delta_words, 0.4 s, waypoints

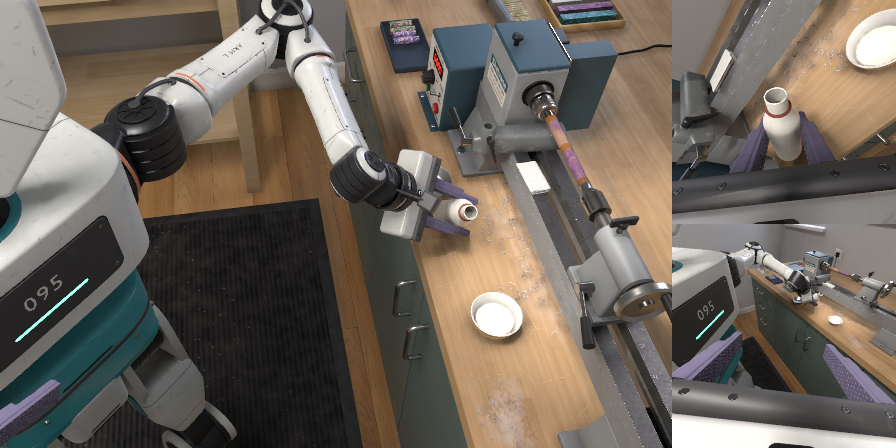R -214 606 232, 38 44 81, 88 10 -47, 128. L 210 854 693, 70 66 26, -26 58 -78, 42. Camera 925, 0 78 62, 100 0 0

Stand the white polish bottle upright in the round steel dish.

R right 0 tipaway 0 L left 22 up 15 away 80 tipnear 24 ccw 7 tipright 8 close 4
